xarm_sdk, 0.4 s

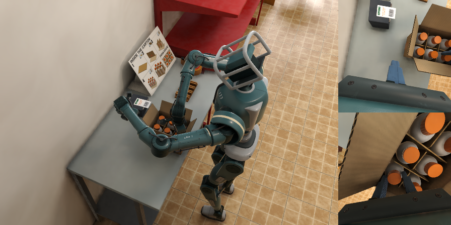R 304 167 1012, 1 0 -100, 68 -73 1, 38. L 550 225 1117, -1 -34 -94, -100 4 -1, 0. Base. Camera -48 1089 2432, 25 -58 -78, -92 -39 -1
right.set_servo_cartesian([303.9, 167.0, 1012.1, 179.7, -0.2, 42.7])
right.set_gripper_position(294)
left.set_servo_cartesian([549.5, 225.4, 1116.9, -179.7, -19.9, -92.3])
left.set_gripper_position(0)
base.move(0.0, 0.0, 0.0)

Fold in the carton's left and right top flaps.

right.set_servo_cartesian([304.2, 165.5, 1016.1, 179.7, -0.2, 42.9])
left.set_servo_cartesian([545.7, 205.8, 1117.9, -179.7, -19.9, -92.3])
base.move(-0.1, 0.2, 0.0)
